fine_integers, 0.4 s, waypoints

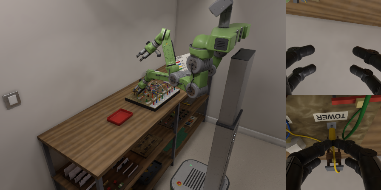R 702 -23 90, 58 0 -82, 5 100 3, 1, tips 18 -9 146, 18 8 147, -18 29 144, -18 -32 147. L 559 116 476, 70 12 -71, -16 99 0, 60, tips 18 38 138, 18 -38 139, -18 -38 138, -18 38 139. Base. Camera -293 1296 921, 51 -72 -47, -82 -58 0
70222,-2251,8995,813,25277,216,100,1819,-905,14633,1842,796,14677,-1842,2852,14417,-1842,-3220,14678,55867,11553,47632,-1929,23477,804,6005,1822,3798,13834,1842,-3807,13887,-1842,-3790,13821,-1842,3770,13860,0,0,0

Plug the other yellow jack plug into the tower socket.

70055,-2281,7762,806,25295,214,0,1833,81,14195,1842,-684,14008,-1842,2815,14338,-1842,-3213,14657,55949,11562,47593,-1930,23483,806,5943,1823,3722,13822,1842,-3827,13892,-1842,-3777,13804,-1842,3768,13831,18,4,3
